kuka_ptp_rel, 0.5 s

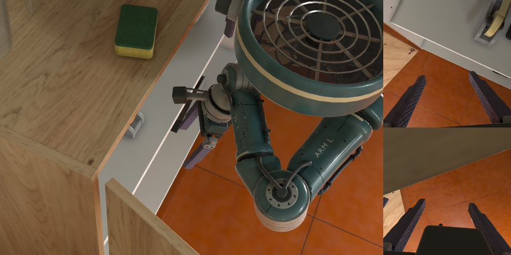R joints 92 9 -72 97 -84 103 -64, 282 15 249, -2 7 -100, -43 -90 -6, 80. L joints 31 72 -39 139 58 -93 -94, 287 275 130, 29 11 -95, 50 -87 5, 80. Torso joints 220. Camera 135 840 1056, 14 -54 -83, -91 -40 11

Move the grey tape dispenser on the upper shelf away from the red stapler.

R: PTP_REL {A1 -0.55, A2 5.49, A3 1.01, A4 7.63, A5 1.88, A6 0.35, A7 2.37}
L: PTP_REL {A1 0.77, A2 -12.46, A3 -10.58, A4 -9.93, A5 -24.82, A6 9.27, A7 -13.20}
